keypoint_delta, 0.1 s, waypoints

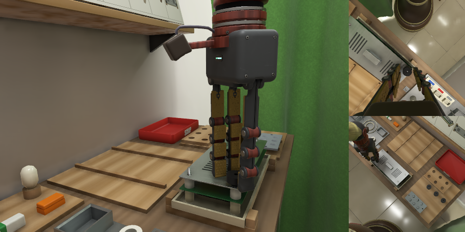R 81 150 319, 1 100 0, 29 0 -96, 38. Camera 1056, -1 22 97, 100 3 0

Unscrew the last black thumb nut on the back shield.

R500500499505501482494501520
